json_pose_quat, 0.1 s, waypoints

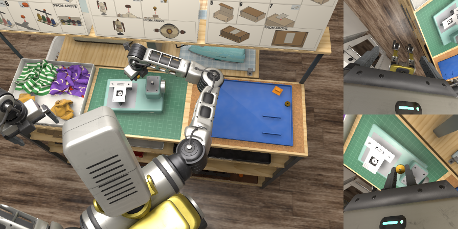R 517 -291 156, 22 4 -97, 16 -99 -1, 23. L 386 118 422, 0 0 -100, 0 -100 0, 110. Base. Camera -152 -64 1236, 36 -20 -91, -60 -80 -7
{"right": {"position": [0.517, -0.291, 0.156], "rotation": [0.014, -0.990, -0.079, -0.113], "gripper": 0.023}, "left": {"position": [0.386, 0.118, 0.422], "rotation": [0.000, -1.000, -0.001, -0.001], "gripper": 0.110}, "base": [0.000, 0.000, 0.000]}

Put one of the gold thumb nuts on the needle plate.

{"right": {"position": [0.532, -0.269, 0.146], "rotation": [0.017, -0.987, -0.110, -0.116], "gripper": 0.000}, "left": {"position": [0.386, 0.117, 0.422]}, "base": [-0.001, 0.000, 0.000]}
